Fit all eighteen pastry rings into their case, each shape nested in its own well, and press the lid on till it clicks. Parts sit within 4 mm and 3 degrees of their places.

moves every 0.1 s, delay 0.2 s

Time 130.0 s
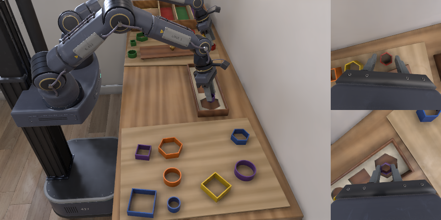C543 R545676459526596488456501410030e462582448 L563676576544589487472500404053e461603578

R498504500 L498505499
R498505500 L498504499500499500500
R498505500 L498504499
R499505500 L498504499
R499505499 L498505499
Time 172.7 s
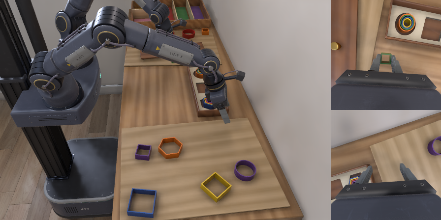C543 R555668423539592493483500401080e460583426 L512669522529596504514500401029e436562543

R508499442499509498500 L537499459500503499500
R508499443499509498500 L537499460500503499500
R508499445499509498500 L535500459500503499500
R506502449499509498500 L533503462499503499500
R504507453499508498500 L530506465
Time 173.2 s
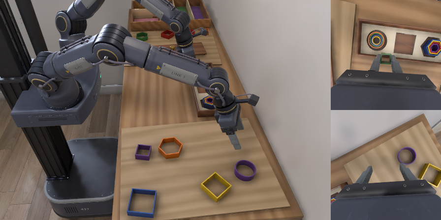C543 R560668392541590486467500405080e461591416 L531669500529596504509501400029e450576530

R503512463499507498500 L524510474499502499500
R502514476499505499500 L515512482
R500511489 L507511493
R499508497499501499500 L502508499500500500500
L499504502
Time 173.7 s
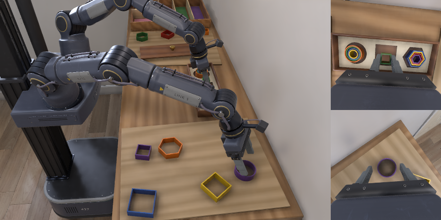C543 R562674373541589480456500410080e465603409 L544674485529596502506500400029e459594520

hold
hold
L499499501
R499499501
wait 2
L498499503
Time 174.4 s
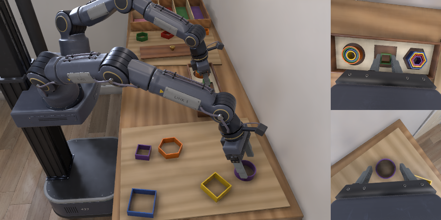C543 R562675373542589480456500410080e465605409 L544676485529596502506500400029e460596519

hold
hold
hold
hold
R498501501 L499502500
R498503502 L499504500
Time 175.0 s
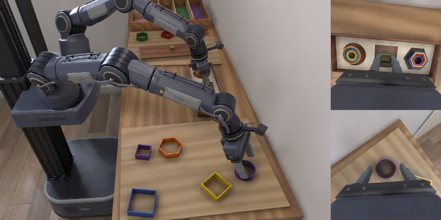C543 R562675373542589480456500410080e465605409 L544676486529596502506500400029e460596519

R498504502 L498505501500501499500
R498504502 L498505501
R498504502 L498505501
R498505501 L498505501
R498505501 L498505501
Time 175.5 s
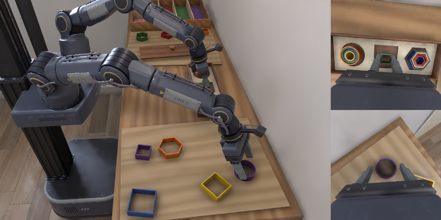C543 R562678373542589480456500410080e465605409 L544678486530595502505500400029e460596519

R498505501 L498505501
R499504501500500500480 L498505501500500500514
R499503501 L498503501500500500508
R499501501 L499502501
R499500501
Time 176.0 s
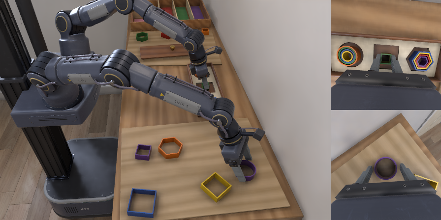C543 R562681373542589480456500410080e466606409 L543681486530596502505500400029e460597519

hold
hold
hold
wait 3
R498499503
hold
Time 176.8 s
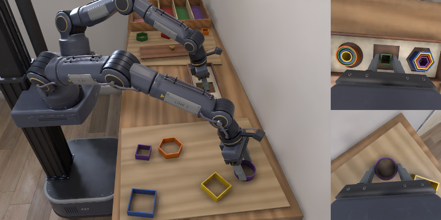C543 R562681373542589480456500410065e466607409 L543682486530596502505500400037e461598519

R498499503
hold
hold
hold
R499486501 L498486501
R499473503 L498473503
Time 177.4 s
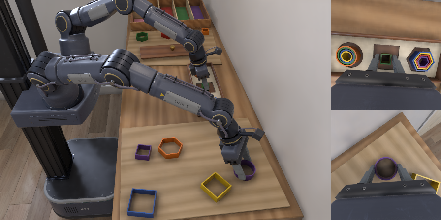C543 R562681374542589480456500410065e466606409 L543682486530596502505500400037e461598519

R496464517500498500500e493479503 L499466516500500499500
R493469533500495500500 L501471532500500498516
R491478546499493500500 L504480547500500497500
R490491552500492500500 L504491554500501497500
R490500554500491500500 L504500556500501497500
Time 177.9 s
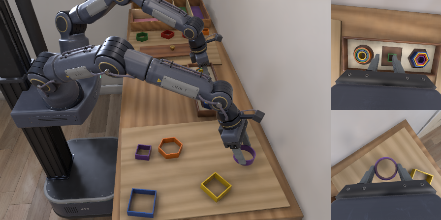C543 R561669382543589481460500408065e463597411 L544669494532595502505500400037e458590523

R491502555500491500500 L504502557500501497500
R490501555500491500500 L505501556500501496500
R490500555500491500500 L506499554500500496500
R489499556500491500500 L506499553500500496500
R490499558500491501500 L505499554500501497500
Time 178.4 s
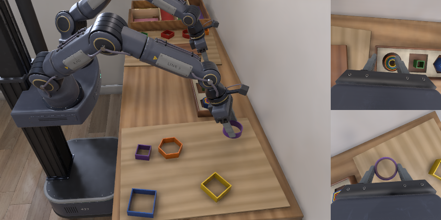C543 R556669410545588488475500403065e459585419 L547669523537593501503500400053e456582540

R492499556500491500500 L504498555500501497500
R492499555501491500500 L504498555501500496500
R491499557501491500500 L504499557501500496500
R490498558500491500500 L504499555500501496500
R489500557500491500500 L504500554500501496500
